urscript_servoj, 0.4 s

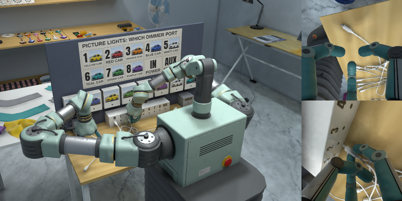R joints 106 8 -126 87 -115 57 81, 620 -12 39, 44 7 -90, -89 18 -42, 20, tips 0 28 102, 12 4 148, -12 5 149. L joints 98 62 -92 122 -122 113 37, 407 305 108, 0 0 -100, 97 26 0, 28, tips 0 22 133, 19 -11 132, -19 -11 132. Torso joints 280. Base. Camera -667 623 924, 76 -45 -47, -51 -86 0
servoj([1.8514, 0.1423, -2.1999, 1.5233, -2.0101, 0.9902, 1.4125]) # right
rq_move(219) # right
set_thumb([0.000, 0.028, 0.102]) # right
set_index([0.012, 0.004, 0.148]) # right
set_middle([-0.012, 0.005, 0.149]) # right
servoj([1.7081, 1.0872, -1.6005, 2.1238, -2.1249, 1.9757, 0.6504]) # left
rq_move(205) # left
set_thumb([0.000, 0.022, 0.133]) # left
set_index([0.019, -0.011, 0.132]) # left
set_middle([-0.019, -0.011, 0.132]) # left
set_torso([0.280])
set_base([0.000, 0.000, 0.0000])

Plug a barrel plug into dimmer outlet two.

servoj([1.8459, 0.1471, -2.1958, 1.5082, -1.9918, 0.9740, 1.3600]) # right
rq_move(246) # right
set_index([0.004, 0.002, 0.145]) # right
set_middle([-0.004, 0.003, 0.146]) # right
servoj([1.7092, 1.0859, -1.6005, 2.1230, -2.1230, 1.9777, 0.6491]) # left
set_thumb([0.000, 0.023, 0.133]) # left
set_middle([-0.018, -0.011, 0.132]) # left
set_base([0.000, 0.000, -0.0002])
